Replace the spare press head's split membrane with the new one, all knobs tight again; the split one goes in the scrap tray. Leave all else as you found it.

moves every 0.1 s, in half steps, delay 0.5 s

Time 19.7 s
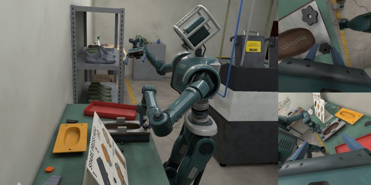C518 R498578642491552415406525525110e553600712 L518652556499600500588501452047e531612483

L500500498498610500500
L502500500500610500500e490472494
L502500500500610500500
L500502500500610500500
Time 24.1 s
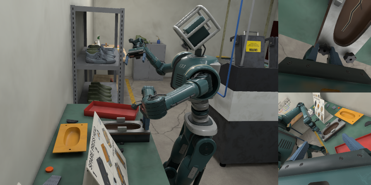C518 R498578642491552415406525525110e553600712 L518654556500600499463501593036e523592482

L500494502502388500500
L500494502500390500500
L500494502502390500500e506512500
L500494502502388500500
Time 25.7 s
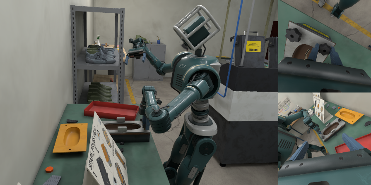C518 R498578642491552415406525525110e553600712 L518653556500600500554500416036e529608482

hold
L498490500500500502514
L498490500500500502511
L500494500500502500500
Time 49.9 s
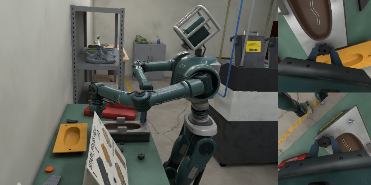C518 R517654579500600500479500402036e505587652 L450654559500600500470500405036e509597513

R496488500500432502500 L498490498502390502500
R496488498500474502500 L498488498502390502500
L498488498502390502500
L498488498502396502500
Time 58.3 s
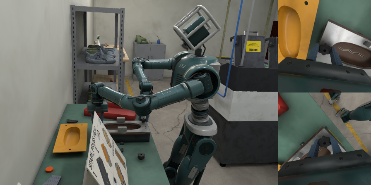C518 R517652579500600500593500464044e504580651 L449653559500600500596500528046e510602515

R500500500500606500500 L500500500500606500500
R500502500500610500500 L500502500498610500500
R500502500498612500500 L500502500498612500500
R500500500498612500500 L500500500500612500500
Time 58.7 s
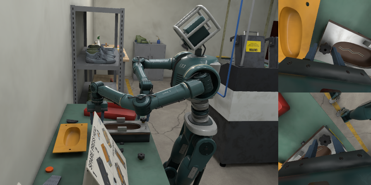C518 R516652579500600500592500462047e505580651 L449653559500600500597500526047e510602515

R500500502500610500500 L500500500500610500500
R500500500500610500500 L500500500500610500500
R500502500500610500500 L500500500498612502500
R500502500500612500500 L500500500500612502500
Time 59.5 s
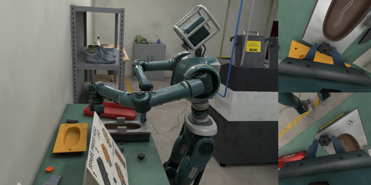C518 R516652579500600500468500405047e505586653 L449653559500600500533500406047e509598513

R502500500500612500500 L500500500500610500500
R500500500500612500500 L500500500498610500500
R500502500500610500500 L502500500498610500500
R500502500500610502500 L500500500500610500500
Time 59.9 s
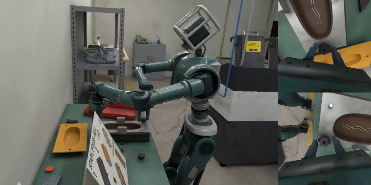C518 R516652579500600500410500457047e506590653 L449653559500600500454500411047e509596512

R500502500500610502500 L500502500500612500500
R502500500500610500500 L500502500500612500500
R500500502500610500500 L500500500498610500500
R500500500500612500500 L500500500498610500500
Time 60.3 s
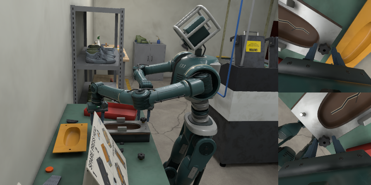C518 R517652579500600500407500536047e507594653 L449653559500600500404500471047e508594512

R500502500500610500500 L500500500500610500500e500502500
R500502500500610500500 L500500500500610500500
R500502500502610502500e508520496 L500502500500610500500
R502502500502604502500 L500500500498604500500
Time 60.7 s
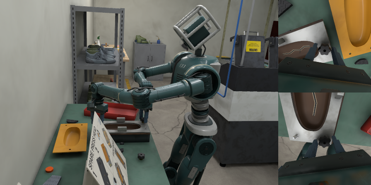C518 R517653579500600500461500592047e508599654 L449654559500600500413500550047e508592512

R502500498500566500500 L500500500498566500500
R500500500 L500500500500526500500
R500500500500504500500
R500500500500500500460 L500500500500500500460
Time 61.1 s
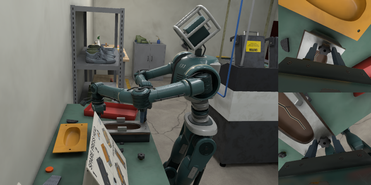C518 R516653579500600499540500592047e510605654 L449654559500600500475500597047e508592511

R500500500500500500460 L502500500500500500460
R500500500500500500460 L500500500500500500460
R500500500500500500463 L500500500500498500463
R500500500500492500500 L500500500500492500500
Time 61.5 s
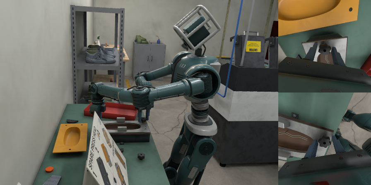C518 R517653579500600500578500562047e512608653 L449654559500600500525500597047e508591512

R500500500500454500500 L500500500500456500500
R500498500500414500500 L500500500500414500500
R500498500500394500500 L500500500500392500500
R500498500500390500500 L500500500502390500500
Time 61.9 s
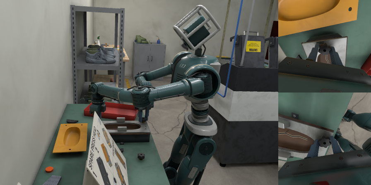C518 R517653579500600500579500562036e512608653 L449654559500600500525500597036e508591512

R500498500500388498500 L500498500502390500500
R500496500500388498500 L500498500502388500500
R500496500500390500500 L500498500502388500500
R500496500500390500500 L500498500502388500500
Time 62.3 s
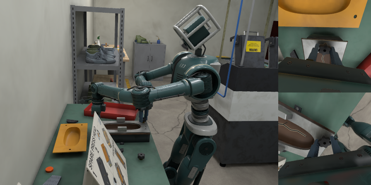C518 R517653579500600500547500588036e510604654 L449654559500600500484500599036e508592512

R500496500500388500500 L500498500502388500500
R498494500500388500500 L500496500502388502500
R498494502500390500500 L500496500502390502500
R498494502500390500500 L500496500502390502500
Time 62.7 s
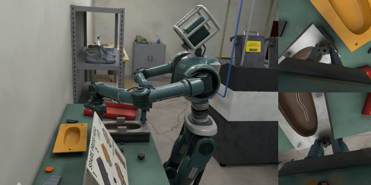C518 R517653579500600500469500595036e508599654 L450654559500600499418501557036e508593512

R498494500502388500500 L500496500502388502500e502514500
R498494500502388500500 L500494500502388502500
R498492500500390500500 L500494500502390502500
R498492500500390500500 L500494500502390500500
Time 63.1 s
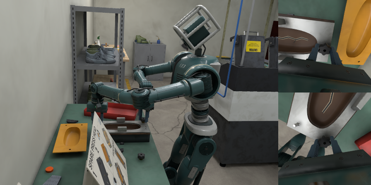C518 R517653579500600500415500552036e507595654 L450654559501600499401500489036e508594512

R498492500500390500500 L500494500502388500500
R498492500500390500500 L500494500502388500500
R498492500502390500500 L500492500502390500500
R498490500502388500500 L498492500502390500500
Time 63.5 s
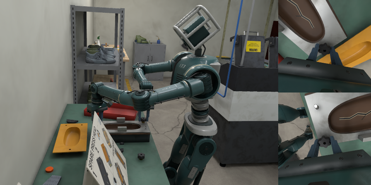C518 R517653579500600500403500474036e506591653 L450654559500600500439500421036e509596512

R498490500502388500500 L498492500502388500500
R498490500500388500500 L498492500502388502500
R498490500500390500500 L498492500502388502500
R496490500502390500500 L498490500502390502500
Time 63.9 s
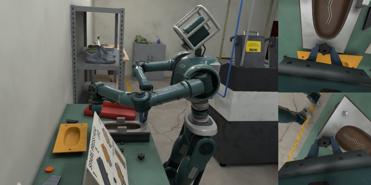C518 R517653579500600500451500413036e505587653 L450654559500600500515500401036e509598513

R496488500502390500500 L498490500502388502500
R496488500500396500500 L498490500502396502500e504514504
R496488500500434502500 L498490500502434502500
R496488500500474502500 L498490500502474502500
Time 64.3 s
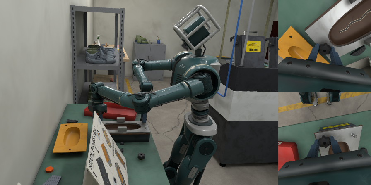C518 R517653579500600500539499408036e505583652 L450654559501600499587499450036e510600514

hold
hold
R496488500500502502515 L498490500500500502514
R496488500500502502511 L498490500500500502511
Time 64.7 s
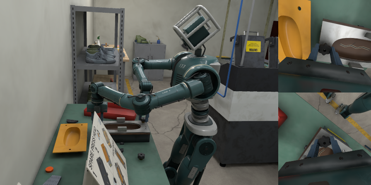C518 R517653579501600500588499453036e505581652 L450654559501600500599499517036e510602515

hold
R502502500
R500502500500508500500 L500504500500510500500
R502502500500544500500 L500502500500546500500
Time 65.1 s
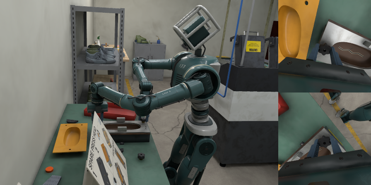C518 R517653579501600500593499464036e505581651 L450654559501600500596499528036e510603515

R500500500500586500500 L500500500500586500500
R500500500500606500500 L502500500500606500500
R500502500500610500500 L502502500498610500500
R500502500500610500500 L500500500498610500500
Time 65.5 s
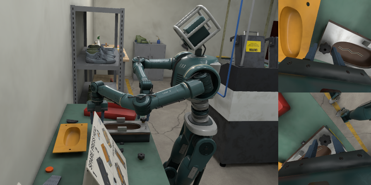C518 R516651579500600500593500463047e504580652 L449652559500600500596500528047e510602515

R500500500500612500500 L500500500500610500500
R500500500500612500500 L500502500500612500500
R500500500500612502500 L500502500500612502500
R500500500500610502500 L500500500498610502500
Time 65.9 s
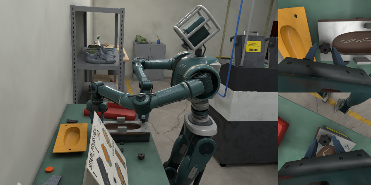C518 R517652579500600500555500417047e505583652 L450653559500600500595500468047e510600514

R502502500500610500500 L500500500498610500500
R502502500498610500500 L500500500498610500500
R500500502500610502500 L500500500500612500500
R500500502500612502500 L500500500500612500500
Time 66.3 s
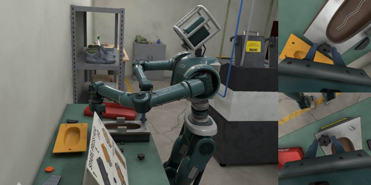C518 R517652579500600500478500402047e505586652 L449653559500600500542500409047e509598513

R500500500500612500500 L500500500500610500500
R500502500500610500500 L500502500498610500500
R500502500500610500500 L500500500498610500500
R500500500500610502500 L500500500500610500500
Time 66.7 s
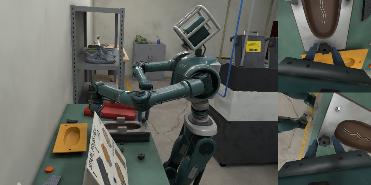C518 R517652579500600500420500440047e506589653 L449653559500600500474500403047e509596512

R500500500500610502500 L500500500500612500500
R502502498500610500500 L500502500500612500500
R500502500500612500500e504514502 L500502500498610500500
R500502500500612500500 L500500498498610500500
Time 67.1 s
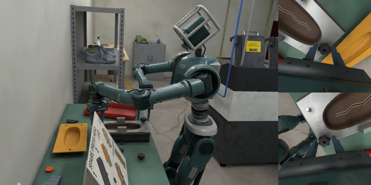C518 R517652579500600500403500526047e507594653 L449653559500600500408500461047e508594512

R500500500500610502500 L500500500500612500500
R500500500500610502500 L500500500500612500500
R502500500500610500500 L500500500500610500500
R500502500500610500500 L500500500498610500500
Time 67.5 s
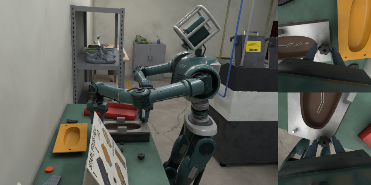C518 R517652579500600500443500582047e508597654 L449653559500600500405500531047e508593512

R500502500502604500500 L500502500498604500500
R500500500500566500500 L500500500500566500500
R500500500500526500500 L500500500
L500500500500504500500
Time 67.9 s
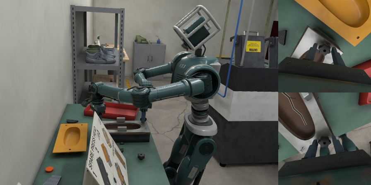C518 R516652579500600500530500596047e509603654 L449653559500600500465500594047e508591511

R500500500500500500460 L500500500500500500460
R500500500500498500460 L500500500500500500460
R500500500500498500460 L500500500500500500460
R500500500500500500490 L500500500500500500463
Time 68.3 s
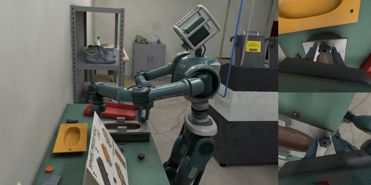C518 R516653579500600500577500564047e511606653 L449654559500600500522500597047e508590512

R500500500500492500490 L500500500500492500500
R500500500500456500490 L500500500500454500500
R500498500500414500500 L500498500500414500500e502508500
R500498500500394500500 L500498500500394500500
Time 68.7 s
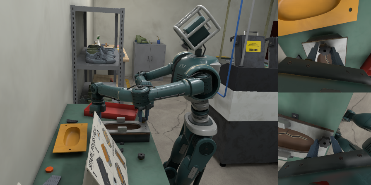C518 R516653579500600500578500562037e511606654 L449653559500600500524500597037e508590511

R500498500500390500500 L500498500500390500500
R500498500500388500500 L500498500502388500500
R500496500500388500500 L500498500502388500500
R500496500500390500500 L500496500502390500500
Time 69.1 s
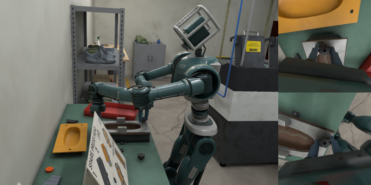C518 R516653579500600500570500572036e511605654 L449653559500600500511500599036e508590512

R500496502500390500500 L500496500502390500500
R500496502500388498500 L500496500502388500500
R500496502502390498500 L500496500502388500500
R500494502500390500500 L500496500502390500500
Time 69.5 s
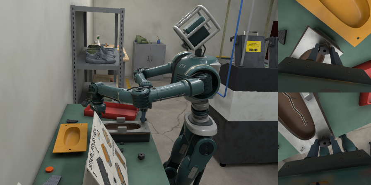C518 R516653579500600500499500600036e509600654 L449653559500600500438500578036e508592512

R500494502500388500500 L500494500502390502500e504514498
R498494502502388500500 L500494500502388502500
R498494502502390500500 L498494500502388500500
R498494502502390500500 L498494500502390500500
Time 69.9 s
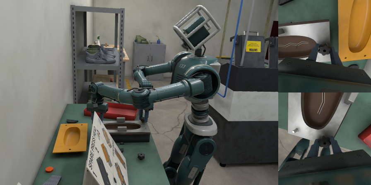C518 R517653579500600500427500568036e507595654 L449653559500600500400500509036e508593512

R498492502502390500500 L498494500502390500500
R498492502502390500500 L498492500502388500500
R496492502502390500500 L498492500502388502500
R496492502502388500500 L498492500502388502500
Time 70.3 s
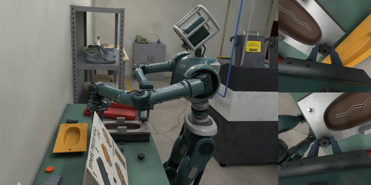C518 R517653579500600500400500494036e506591653 L450653559500600500424500435036e509596512

R496490502502388500500 L498492500502390500500
R496490500502390500500 L498492500502390502500
R496490500502390500500 L498490500502388502500
R496490500500390502500 L498490498502388502500
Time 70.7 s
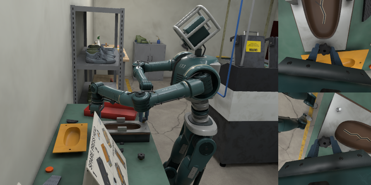C518 R517653579500600500434500425036e505587653 L450653559501600500494500400036e509597513

R496490500500390502500 L498490500502388502500
R496490498500388502500 L498490500502388502500
R496488498500396502500 L498490498502396502500
R496488498500434502500 L498490498502434502500
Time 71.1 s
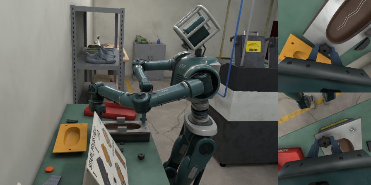C518 R517653579500600500509500400036e505584652 L450653559501600500568499427036e509599513

R496488498500474502500
L498490498500496502500
hold
hold
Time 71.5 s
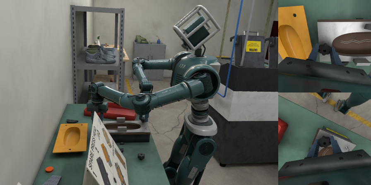C518 R517653579501600500584500446036e505581652 L450653559501600500600499508036e510602514

R496488498500502502514 L498490498500502502514
R496488498500502502511 L498490498500502502511
R498490498
hold
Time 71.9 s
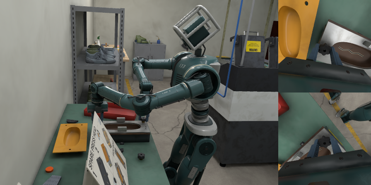C518 R517653579500600500593500464036e505581651 L450653559501600500596499528036e510602514

R500502500500508500500 L500502502500508500500
R500500500500544500500 L502502502500544500500
R500500500500586500500 L502500500498586500500
R500500500500606500500 L500500500498606500500
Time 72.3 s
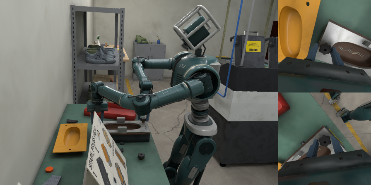C518 R517651579500600500593500464047e504580651 L449652559500600500596500528047e510601514

R500502500500610500500 L498500500498610500500
R500502500498612500500 L500500500500612500500
R500500500498612500500 L502502500500612500500
R500500502500610500500 L500500500500610500500
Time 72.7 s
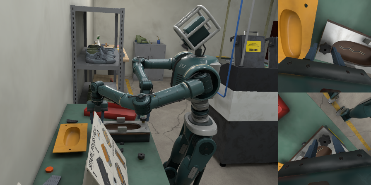C518 R517651579500600500588500452047e504580651 L449652559500600500599500516047e510601514

R500500502500610500500 L500500500498610500500
R500500500500612500500 L500500500498610500500
R500502500500612500500 L500502500500612500500e500498498
R500502500500610500500 L500500500500612500500
